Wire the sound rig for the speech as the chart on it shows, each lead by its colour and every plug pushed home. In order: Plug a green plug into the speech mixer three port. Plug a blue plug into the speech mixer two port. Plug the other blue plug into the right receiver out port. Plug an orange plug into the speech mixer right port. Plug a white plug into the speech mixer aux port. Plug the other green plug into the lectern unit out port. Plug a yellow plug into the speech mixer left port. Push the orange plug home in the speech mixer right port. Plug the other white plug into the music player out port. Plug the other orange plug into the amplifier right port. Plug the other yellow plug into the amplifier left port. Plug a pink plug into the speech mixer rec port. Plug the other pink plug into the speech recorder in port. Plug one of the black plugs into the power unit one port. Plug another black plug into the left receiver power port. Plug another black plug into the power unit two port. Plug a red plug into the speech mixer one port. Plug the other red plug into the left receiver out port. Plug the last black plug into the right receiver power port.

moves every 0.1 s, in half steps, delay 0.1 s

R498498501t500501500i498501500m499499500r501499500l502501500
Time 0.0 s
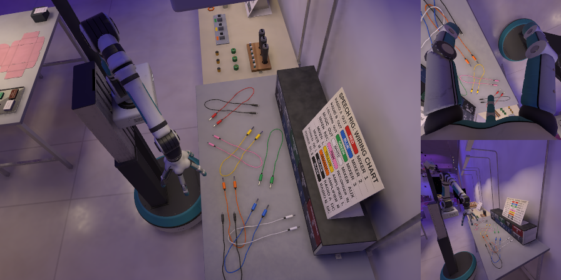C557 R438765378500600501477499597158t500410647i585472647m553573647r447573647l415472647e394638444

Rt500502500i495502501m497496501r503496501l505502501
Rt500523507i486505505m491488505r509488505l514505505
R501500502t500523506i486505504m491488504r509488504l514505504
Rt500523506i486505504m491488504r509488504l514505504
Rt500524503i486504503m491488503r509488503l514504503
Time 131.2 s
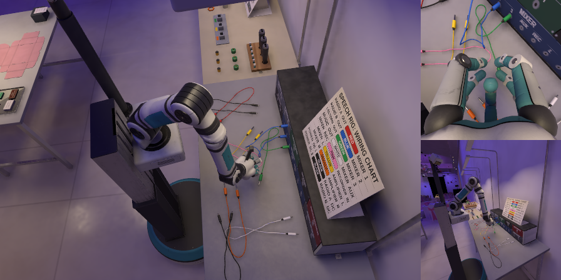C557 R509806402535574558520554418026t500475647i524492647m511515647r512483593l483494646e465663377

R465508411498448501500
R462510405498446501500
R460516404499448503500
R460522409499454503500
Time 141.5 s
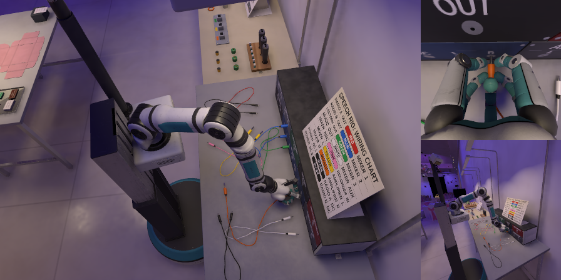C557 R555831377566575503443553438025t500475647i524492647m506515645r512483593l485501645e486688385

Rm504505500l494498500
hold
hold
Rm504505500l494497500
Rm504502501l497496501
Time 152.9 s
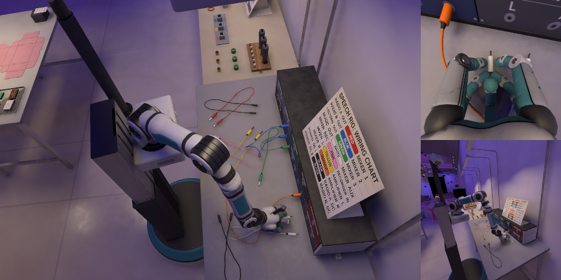C557 R541839351565574517458554427020t500475647i524492647m503508642r512483593l489499643e475696360

R496466502
R495442504
R493424514
R485426543500502500500
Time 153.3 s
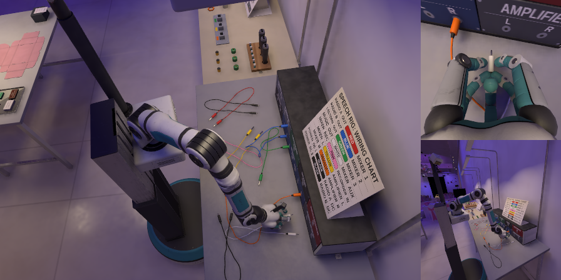C557 R540827352565574517457554427020t500475647i524492647m503509642r512483593l491500643e472685363

R476442573500504500500
R471464592500506500500
R471482601500508500500
R470490606500508500500
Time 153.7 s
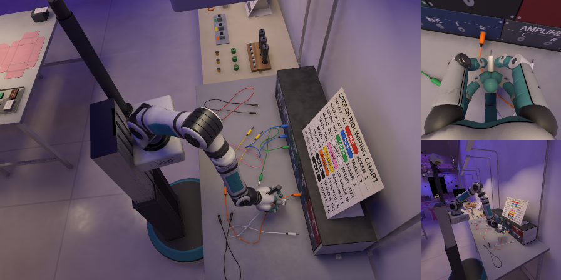C557 R535819368565574514454553429020t500475647i524492647m503509642r512483593l491500643e471675371

R469492606502506499500
R469494606502506499500
R470496604500508500500
R469498602500508500500
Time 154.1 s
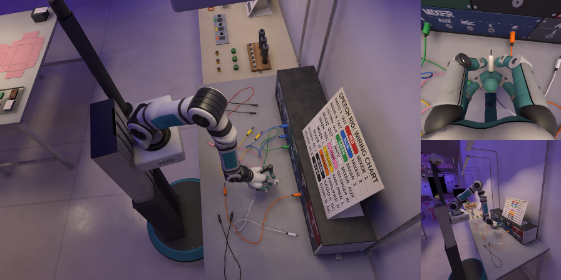C557 R528817394566575510450554432020t500475647i524492647m503509642r512483593l491500643e477670390

R473502600500508500500
R477504601500508500500
R487510599500506500500
R513528583502506499500
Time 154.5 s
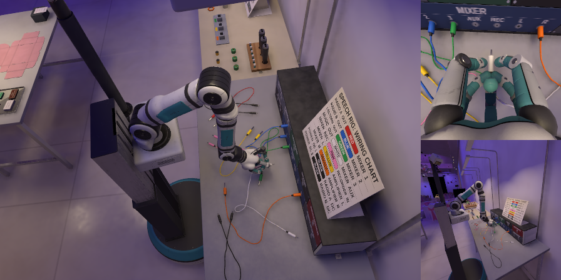C557 R524819416566575506446553435020t500475647i524492647m503509642r512483593l491500643e482671412

R543548562
R564556534500502500500
R570552512
R560530503
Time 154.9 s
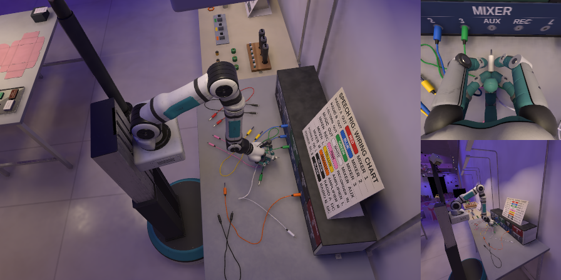C557 R537831425566575505444553436020t500475647i524492647m503509642r512483593l491500643e488683421

R544510501
R522500500
hold
hold
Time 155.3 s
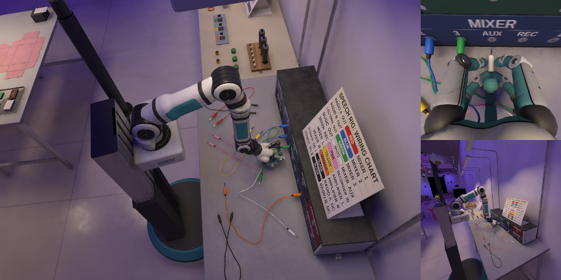C557 R543832426566575505444553436020t500475647i524492647m503509642r512483593l491500643e489685421

R499498498
hold
R499498498
R501498497
hold
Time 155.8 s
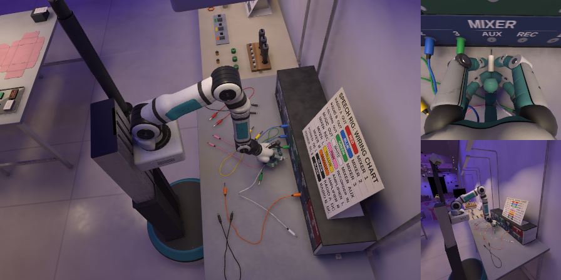C557 R543832426566575505444553436020t500475647i524492647m503509642r512483593l491500643e489685421

hold
hold
R513494499500500506500
R526492500498498512500
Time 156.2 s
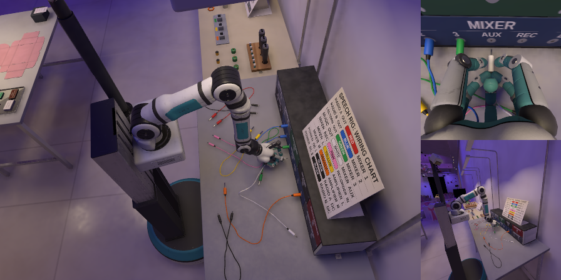C557 R545832426565576505443552436020t500475647i524492647m503509642r512483593l491500643e489684421

R523492499499498509500
R513496499
R508498499
R506500500
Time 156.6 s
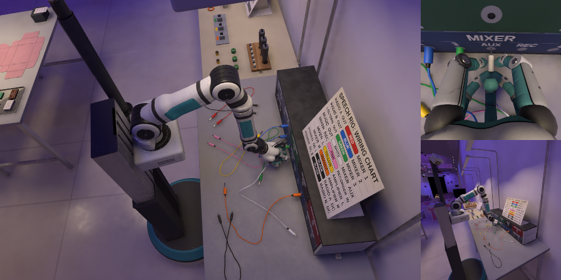C557 R548831426562578505442550436020t500475647i524492647m503509642r512483593l491500643e489683420

R504500500
R504498498
hold
hold
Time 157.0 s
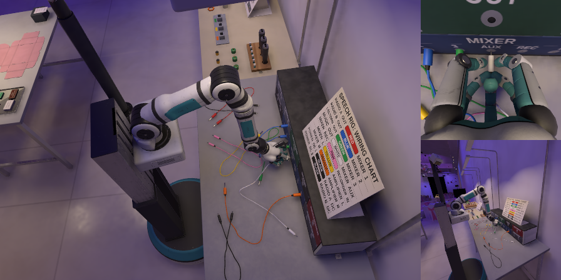C557 R549831426562579505442550436021t500475647i524492647m502509642r512483593l491501643e489683420

hold
hold
R506498500
R511496500
R513496501
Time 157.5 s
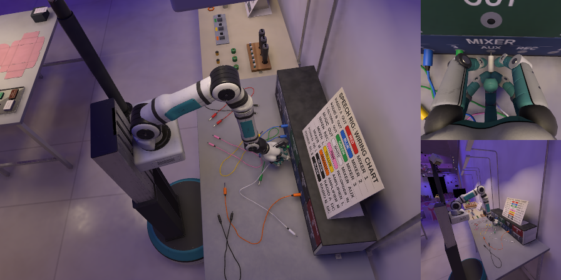C557 R550831426562579505442550436021t500475647i524492647m502510642r512483593l490501643e489683420

R513496501
hold
hold
hold
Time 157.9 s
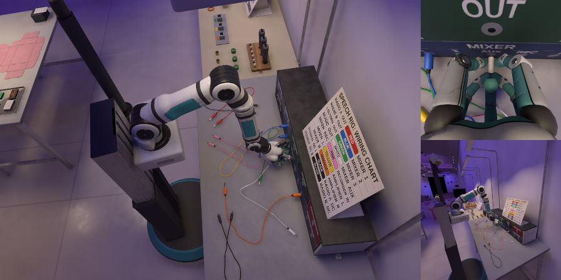C557 R551831426561579505442550436022t500475647i524492647m501512643r512483593l489503643e489683420

hold
Rm504505500l494498500
hold
hold
Rm504505500l494498500
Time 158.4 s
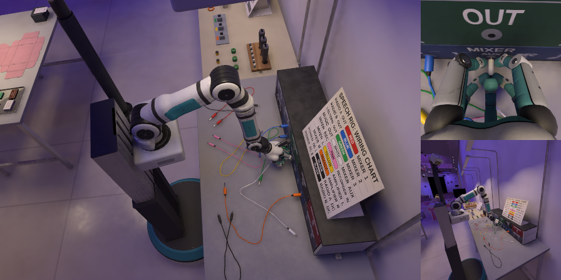C557 R553831426562579505442550436025t500475647i524492647m504515642r512483593l484502643e489683420

Rm505504500l495496500
Rm507504502l494494502
Rm507502503l496494503
Rm504499503l498495503
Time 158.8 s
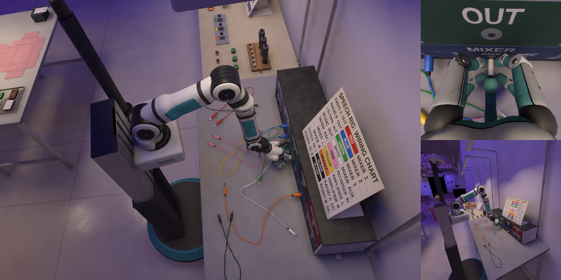C557 R552831426562578505442550436029t500475647i524492647m510519644r512483593l479496644e489683420

Rm502499502l500497502
Rm501499502
hold
Rl500500501
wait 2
R490504498500500496500
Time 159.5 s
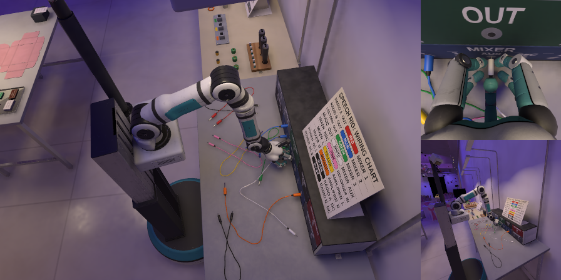C557 R552831426562578505442550436029t500475647i524492647m513519647r512483593l478493647e489683420

R480508498500502494500
R475508497501502491500
R479506496501502491500
R488504496
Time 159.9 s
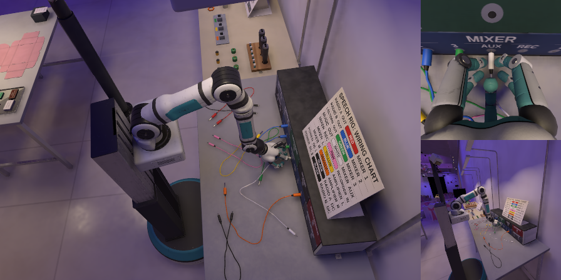C557 R548833426566575504444553436029t500475647i524492647m513519647r512483593l478493647e490686421

R495500498
R497498499
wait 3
R499500498
R499504498
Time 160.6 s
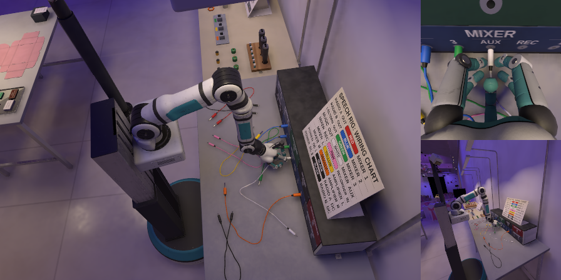C557 R548833425566575504444553437029t500475647i524492647m513519647r512483593l478493647e490686421

hold
hold
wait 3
R498498501
hold
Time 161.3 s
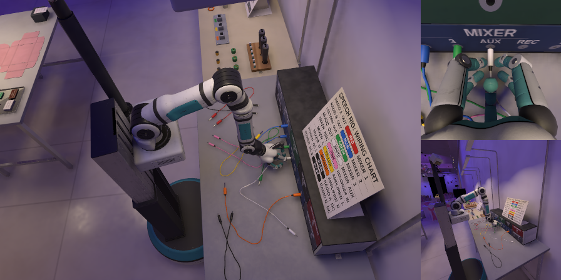C557 R548834426567575504444553437029t500475647i524492647m513519647r512483593l478493647e490687421

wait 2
Rm497495500l506502500
Rm495492497l510503497
Rm494492497l510503496
Rm494491495l511503494
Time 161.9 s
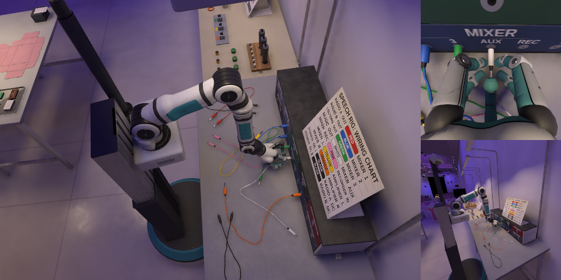C557 R548834426567575504444553437026t500475647i524492647m510514646r512483593l484495646e490687421

Rm494492496l510503495
Rm494492496l509503496
Rm495493496l508503496
Rm494492495l509503495
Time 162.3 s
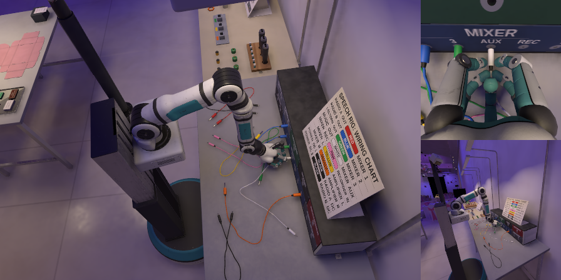C557 R548834426566575504444553437020t500475647i524492647m505507643r512483593l492497642e490687421

hold
Rm493492494l509504495
Rm493492494
hold
Rl510504494
R506494500
R513492501
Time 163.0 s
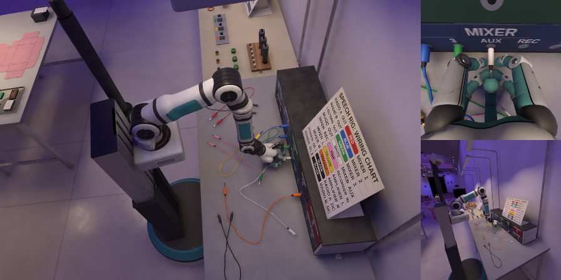C557 R547834426566575504444553437020t500475647i524492647m506506643r512483593l493496643e490687421

R520494500
R526496500m492491492l511504492
R529498501m493490492
R526498500m493489492
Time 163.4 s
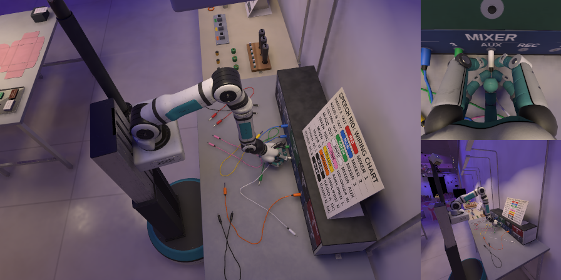C557 R550833426566575504444553436021t500475647i524492647m504509643r512483593l492499643e490687421

R522496500m495488492l513501492
Rm494488492l513502492
R506496500
R495496498
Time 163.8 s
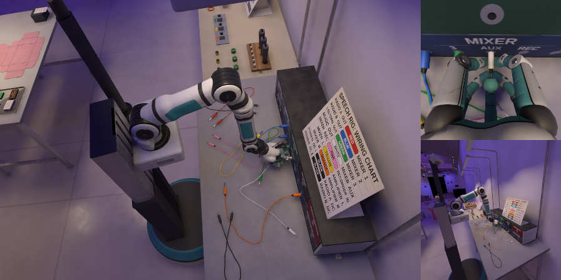C557 R550833426566575504444553436021t500475647i524492647m503510643r512483593l491500642e490687421

R495498498
hold
hold
Rm504506503l493497504
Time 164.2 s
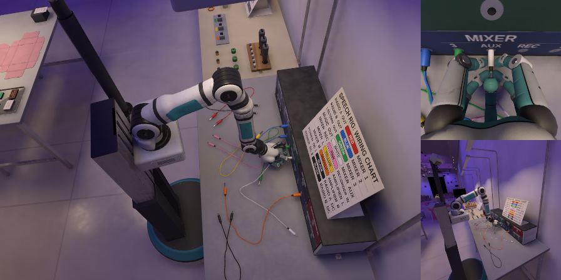C557 R549833426566575504444553436020t500475647i524492647m505507643r512483593l492498642e490686421

Rm505508504l490497505
hold
R499498498
Rm502502501
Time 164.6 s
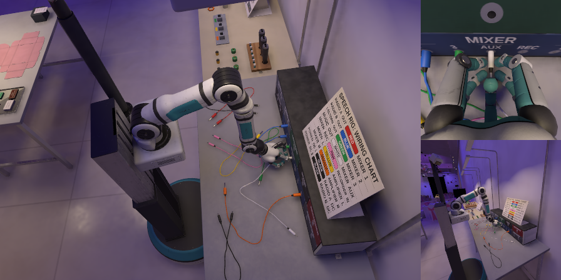C557 R550833426567575504444553437026t500475647i524492647m510514646r512483593l484495647e490686421

hold
hold
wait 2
R491488499
R481474497
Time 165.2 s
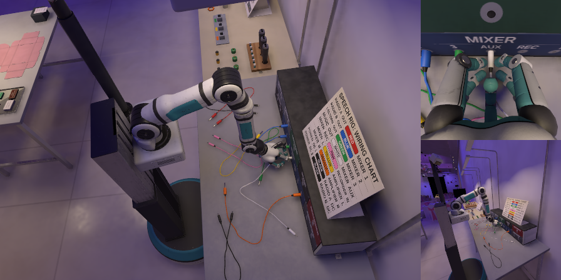C557 R550833426566575504444553437026t500475647i524492647m511515647r512483593l483495647e490686421

R465466495
R455464495500504500500
R460474497500520500500
R470486500501538502500
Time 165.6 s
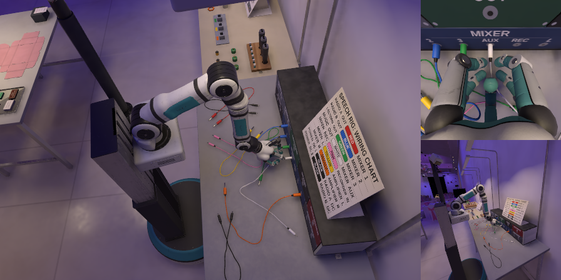C557 R541825425567575500440554440026t500475647i524492647m511515647r512483593l483495647e486678423

R479492502500548504500
R486494502500554504500
R490494502502556504500
R490496502502554504500
